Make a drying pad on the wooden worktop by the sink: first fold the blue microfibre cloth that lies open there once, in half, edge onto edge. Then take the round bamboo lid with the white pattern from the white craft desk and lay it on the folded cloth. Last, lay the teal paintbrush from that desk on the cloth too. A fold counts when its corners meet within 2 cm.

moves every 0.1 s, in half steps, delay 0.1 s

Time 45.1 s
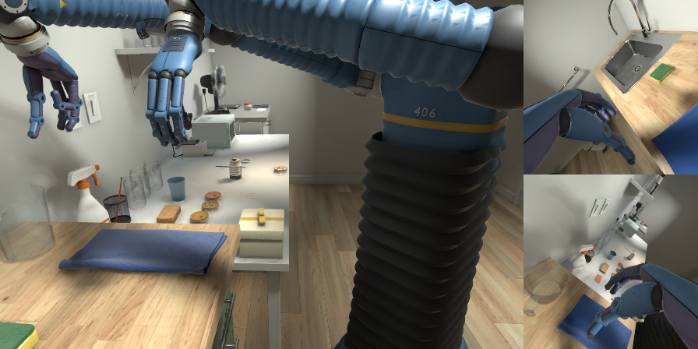C521 R396528401485599494509507599070t515499643i524584642m506584642r491532571e477478479 L461528386501600509514491599070t515501643i523416642m506416642r489415638e572502351

R504476500502500499500e503490479 L503476501e492490506
Re503498479 L504486500e496490506
hold
hold
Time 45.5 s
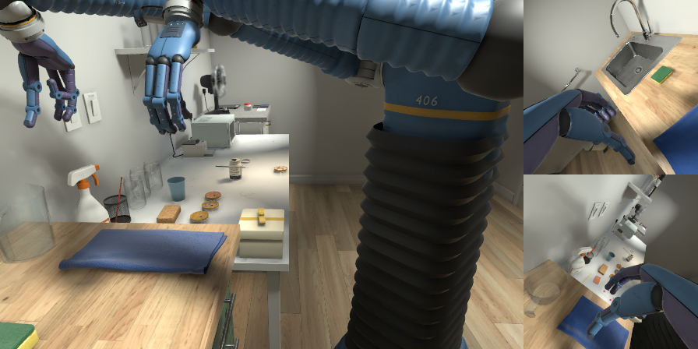C521 R396525401486599495509506599070t515499643i524584642m506584642r491532571e477472478 L461525386501600508514491599070t515501643i523416642m506416642r489415638e572499351

hold
hold
R505490502
R507492506
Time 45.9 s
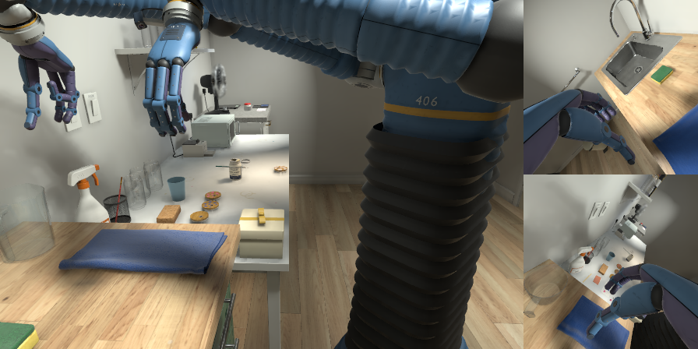C521 R396525401486599495509506599070t515499643i524584642m506584642r491532571e477472478 L461525386501600508514491599070t515501643i523416642m506416642r489415638e572500351

R509498515497498499500 L511496495e505498496
R511506533497498497500 L519500489500502500500e512488488
R515514561497496495500 L533502480500506500500e532480470
R523528588497492493500 L547510474500508500500e543474460
